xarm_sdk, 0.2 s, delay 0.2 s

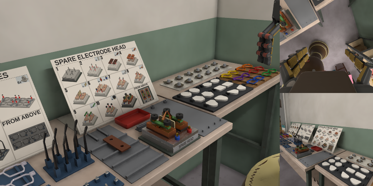R 443 -230 1098, 0 0 -100, 1 -100 0, 132. Base. Camera -192 401 1342, 89 -25 -38, -29 -96 -5
arm.set_servo_cartesian([443.3, -229.8, 1098.5, -179.9, 0.2, 0.3])
arm.set_gripper_position(850)
base.move(0.0, 0.0, 0.0)

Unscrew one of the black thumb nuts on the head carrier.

arm.set_servo_cartesian([473.4, -155.9, 1091.6, -180.0, 0.3, 5.8])
base.move(-0.2, 0.1, 0.0)
